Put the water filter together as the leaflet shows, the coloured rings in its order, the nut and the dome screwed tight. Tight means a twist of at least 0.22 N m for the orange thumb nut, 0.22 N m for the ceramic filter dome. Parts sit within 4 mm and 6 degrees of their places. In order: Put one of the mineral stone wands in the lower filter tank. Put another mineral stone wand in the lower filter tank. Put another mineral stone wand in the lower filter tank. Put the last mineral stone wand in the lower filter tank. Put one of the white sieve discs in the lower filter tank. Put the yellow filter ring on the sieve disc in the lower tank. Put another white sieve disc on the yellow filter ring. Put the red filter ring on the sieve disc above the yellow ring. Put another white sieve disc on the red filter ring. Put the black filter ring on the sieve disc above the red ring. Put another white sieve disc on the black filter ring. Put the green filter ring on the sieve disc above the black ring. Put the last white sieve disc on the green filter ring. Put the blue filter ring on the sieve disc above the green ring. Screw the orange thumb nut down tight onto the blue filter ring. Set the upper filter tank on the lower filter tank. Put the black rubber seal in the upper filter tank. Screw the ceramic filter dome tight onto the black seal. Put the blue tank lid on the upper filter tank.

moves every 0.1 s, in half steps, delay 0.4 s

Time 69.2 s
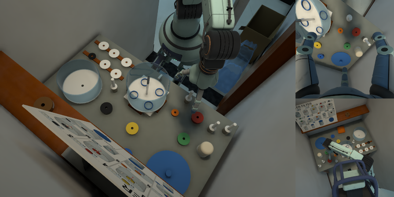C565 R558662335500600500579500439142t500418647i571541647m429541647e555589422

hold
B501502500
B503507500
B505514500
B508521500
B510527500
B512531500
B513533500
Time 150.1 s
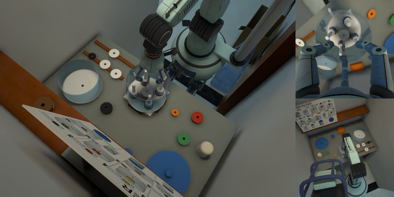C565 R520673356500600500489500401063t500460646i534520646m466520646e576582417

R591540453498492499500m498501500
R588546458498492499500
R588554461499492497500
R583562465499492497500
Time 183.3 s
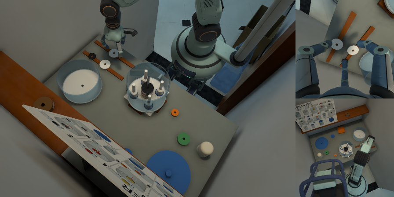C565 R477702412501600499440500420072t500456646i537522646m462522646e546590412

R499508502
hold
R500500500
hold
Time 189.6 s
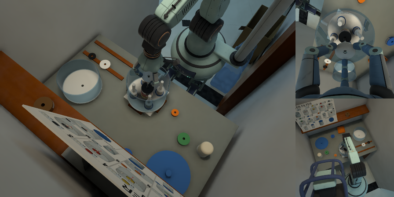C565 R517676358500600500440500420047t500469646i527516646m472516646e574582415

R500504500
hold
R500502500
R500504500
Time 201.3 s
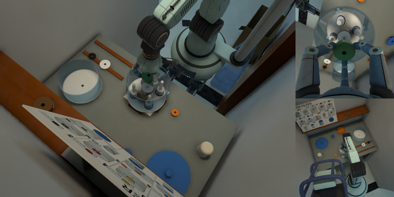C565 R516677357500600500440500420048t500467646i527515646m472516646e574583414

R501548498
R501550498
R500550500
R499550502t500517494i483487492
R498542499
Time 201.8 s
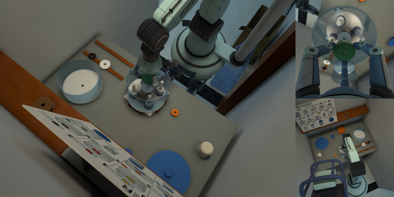C565 R516682357500600500440500420048t500467646i527515646m472515646e572583412

R500532500t500513496i487490495m514489494
R502518501t500505499i495497499m505496499
Rt500499500i501501500m499501500
Rt500497500i502502500m497502500
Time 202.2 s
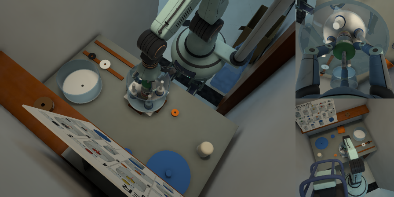C565 R516693357500600500440500420048t500467646i527515646m472515646e568584409

Rt500495500i504502500m496502500
Rt500495500i505503500m495503500
Rt500497500
hold
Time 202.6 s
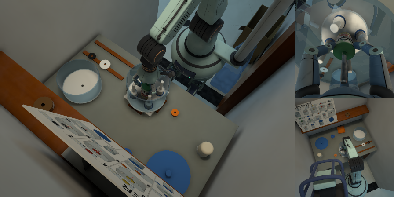C565 R516696357500600500440500420051t500465647i529516646m471516646e567585408

hold
hold
R502498501
hold
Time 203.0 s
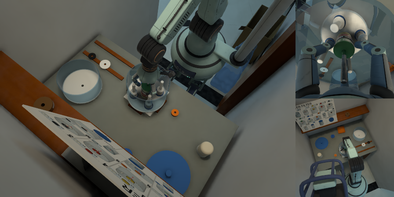C565 R516696357500600500440500420062t500460647i533519646m466519646e567585408

hold
hold
R500478500
R500452500
R500426500
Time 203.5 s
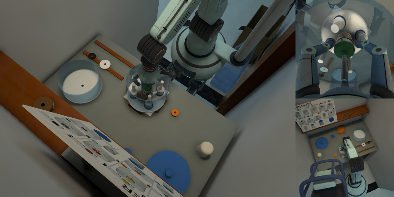C565 R517696357500600500440500420063t500460647i534519646m466519646e568584408

R497414501
R493424503
R486440508t500498500i502501500m499501500
R466464521
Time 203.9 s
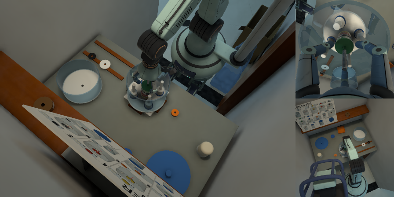C565 R517686357500600500440500420063t500460647i534519646m466519646e571583412

R443486538t500496500i504503500m496502500
R423506551
R413518556t500495500i505503500m495503500
R411528560t500496500
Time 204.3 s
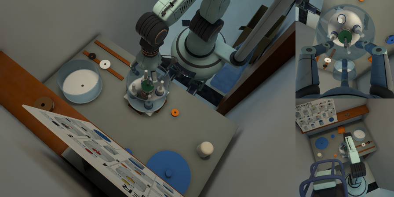C565 R513673360500600500440500420065t500459647i535520646m465520646e574582415

R413534559t500495500i504502500m496503500
R418544559
R422554557
R427564556
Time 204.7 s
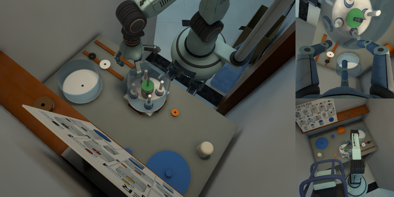C565 R495676371501600499440500420075t500454647i539523646m461522646e567584410

R431570554
R435576551
R439580552
R446578544
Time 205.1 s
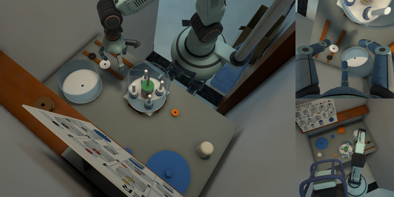C565 R478687384501600499440500420080t500451647i541524646m458524646e554588407

R456576536
R472562522
R485544512
R497522505
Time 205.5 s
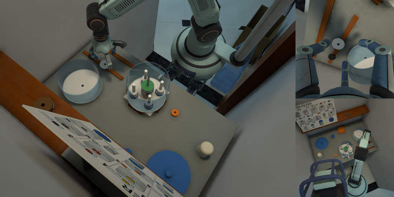C565 R465703395501600500440500420081t500451647i542524646m458524646e538595406

R499508502
hold
hold
hold
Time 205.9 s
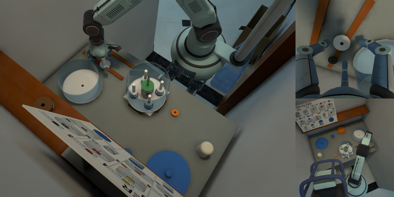C565 R461713398501600500440500420081t500451647i542524646m458524646e531600406

R500518500
R498536499
R498540499
R500530500t500501500i499499500m501499500
R500518500
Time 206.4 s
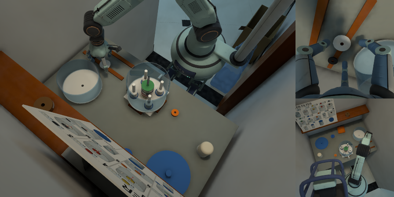C565 R461714398500600500440500420081t500451647i542524646m458524646e530600406

R500508500
Rt500501500
hold
Rt500512500i490494500m510494500
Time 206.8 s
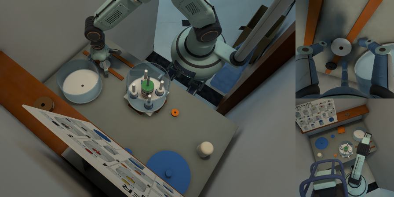C565 R461721398500600500440500420080t500451647i541524646m458524646e527603406

hold
Rt500512500i490494500m510494500
Rt500510500i491495500m510495500
Rt500504499i495497499m505497499
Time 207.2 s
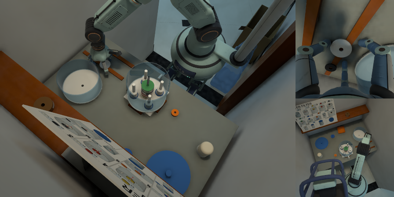C565 R461722398500600500440500420075t500455647i539522646m461523646e527603406

Rt500504500i497499500m503498500
Rt500505498i494497498m506496498
Rt500512496i486493495m514492495
Rt500516494i480488492m520489492
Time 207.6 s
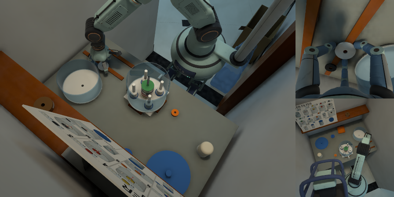C565 R461722398500600500440500420050t500467647i529516647m471517647e527603406

hold
hold
R504478498m519491493
R509454494
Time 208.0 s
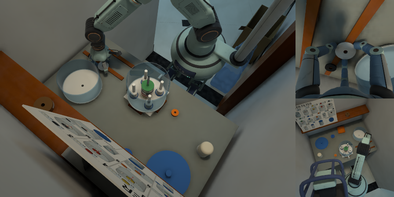C565 R461722398500600500440500420047t500469646i528517646m472515646e527603406

R522434483
R537422471
R548416461
R554420459500502500500
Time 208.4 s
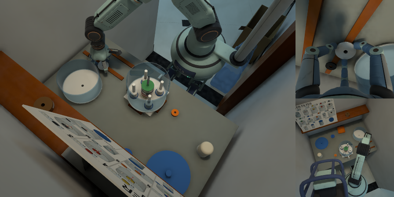C565 R462717398500600500440500420047t500470646i528516646m473515646e530601406

R559420455
R563422452
R564426450t500514496m519492493
R565430449
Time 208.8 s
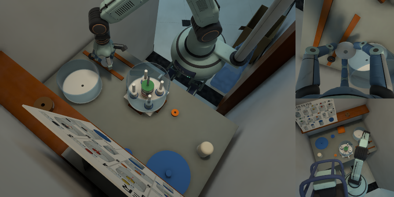C565 R471700390499600500440500420047t500470646i529516646m473515646e545592406

R571438448
R577444445
R580452444
R582458445
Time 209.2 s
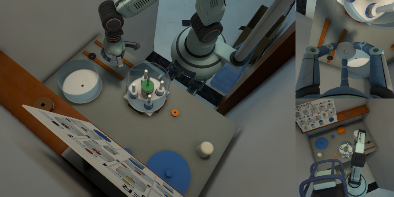C565 R485684380499600500439499420047t500470646i529516646m473516646e560586408

R580466444
R576474446
R562492458
R548508469
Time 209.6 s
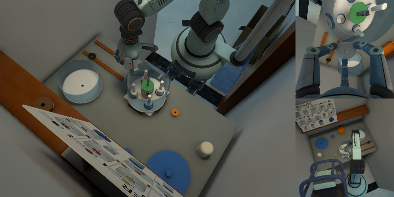C565 R502673368499600500439500420047t500470646i529516646m473516646e572583413

R525524483m519493493
R509530494
R501522498
R500508500
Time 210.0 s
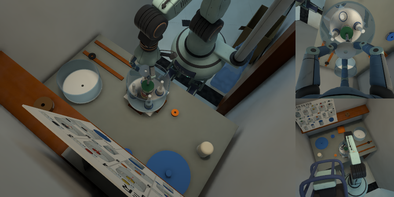C565 R516670359499600500439500421047t500470646i529516646m473516646e576582416

hold
hold
hold
R502502501
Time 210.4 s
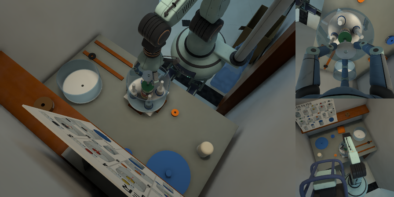C565 R517675358500600500439500420047t500470646i529516646m473516646e575582416

R502506501
R502506501
R502508501
R502506501
R500504500t500513496i479490492
R500504500
